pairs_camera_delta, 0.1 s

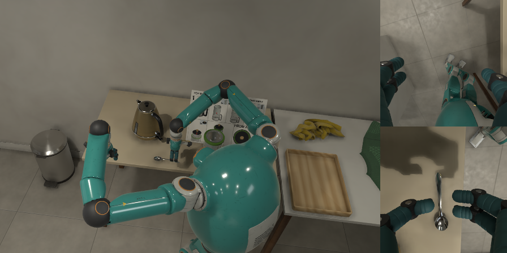R -81 158 1790, -7 69 72, -9 71 -69, 22, tips 0 -21 130, 12 19 130, -12 19 130. L -339 172 1374, -7 69 72, 40 -65 65, 111, tips 0 64 145, 12 -63 146, -12 -63 146. Base. Camera 1469, 7 -69 -72

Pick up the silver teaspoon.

R: position x=+2 y=+4 z=+7 thumb thumb_x=+0 thumb_y=+0 thumb_z=+0 index index_x=+0 index_y=+0 index_z=+0 middle middle_x=+0 middle_y=+0 middle_z=+0 | L: grip=+1 thumb thumb_x=+0 thumb_y=+0 thumb_z=+0 index index_x=+0 index_y=-1 index_z=+0 middle middle_x=+0 middle_y=+0 middle_z=+0 | base forward=+0 left=+0 turn_left=+0.0
